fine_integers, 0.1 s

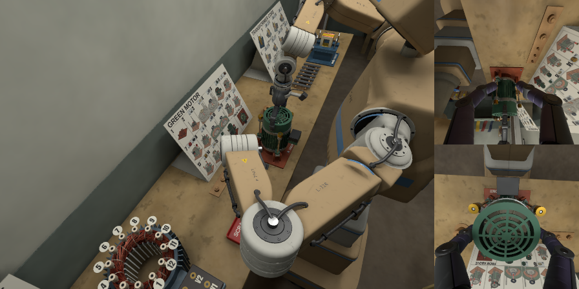R 314 -4 185, 1 1 -100, 0 100 1, 102, tips 0 -60 146, 0 59 146. L 311 236 188, 4 -55 -84, 100 8 0, 33, tips 0 25 146, 0 -25 147. Base. Camera 123 694 862, 38 -54 -76, -87 -49 -9
31361,-396,18496,19,31353,94,10205,0,-6011,14596,0,5854,14623,31137,23562,18782,18040,19616,-5384,3332,0,2521,14588,0,-2472,14688,0,0,0

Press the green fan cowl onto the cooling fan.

31330,-368,18809,17,31347,73,8705,0,-5402,14693,0,4855,14722,31130,23538,18789,18047,19624,-5368,3393,0,2529,14586,0,-2506,14696,5,22,-1
